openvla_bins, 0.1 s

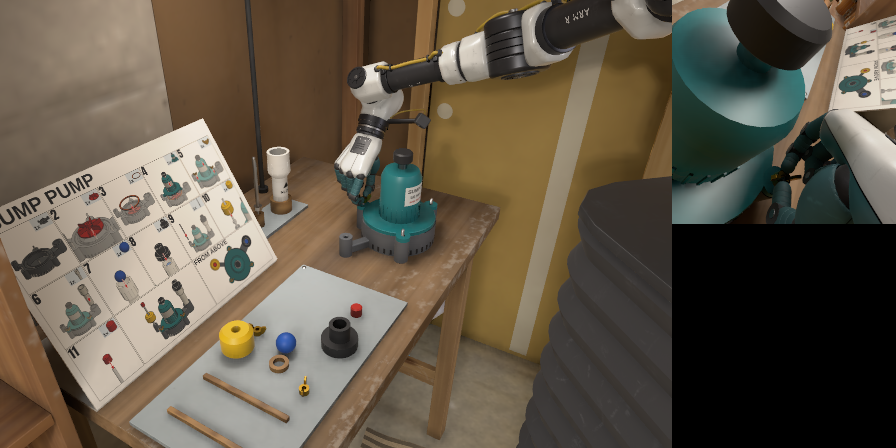R 55 -47 1122, 0 84 54, -52 47 -72, 3, tips 17 34 106, 19 58 108, 6 45 63, -10 42 56, -22 41 51. Base. Camera 1410, 0 -85 -52

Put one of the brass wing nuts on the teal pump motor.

128 128 128 128 128 128 0 127 127 129 128 128 128 128 128 128 128 128 128 128 128 128 128 128 128
